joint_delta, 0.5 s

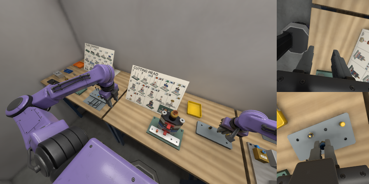R joints 126 46 32 102 -64 -58 69, 546 -299 83, 20 -3 -98, -17 -98 0, 12. L joints 151 98 43 137 -37 -131 1, 336 334 200, 0 0 -100, 100 0 0, 42. Torso joints 786. Base. Camera 120 38 651, 59 33 -73, 49 -87 0

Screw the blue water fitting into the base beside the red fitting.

R644454492765467480766488 L500501499500498500499500 B500500500
